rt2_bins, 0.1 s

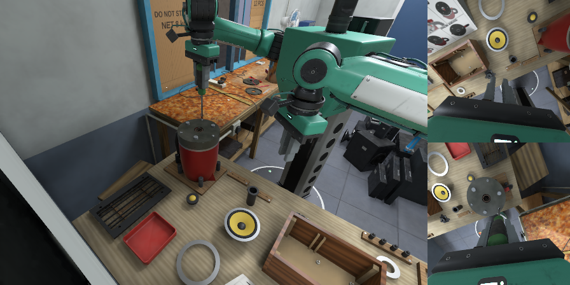R 573 -56 367, 0 -1 -100, 23 -97 1, 29. L 501 283 297, 0 0 -100, -22 -98 0, 15. Base. Camera 837 516 602, -39 -69 -61, -88 46 4

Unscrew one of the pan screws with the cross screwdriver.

0 128 128 130 128 128 128 255 128 128 128 128 128 128 219 128 128 128
